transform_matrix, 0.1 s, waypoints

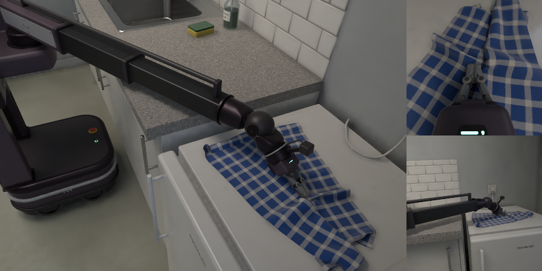R 597 -1126 863, 27 -77 -59, -94 -33 1, 0. Camera 152 -1450 1473, 34 67 -66, 90 -43 3
matrix: 0.202 -0.942 0.266 0.597 -0.549 -0.334 -0.766 -1.126 0.811 0.009 -0.585 0.863; gripper: 0.000

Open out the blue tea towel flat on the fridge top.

matrix: 0.189 -0.946 0.263 0.596 -0.554 -0.324 -0.767 -1.128 0.811 0.000 -0.586 0.863
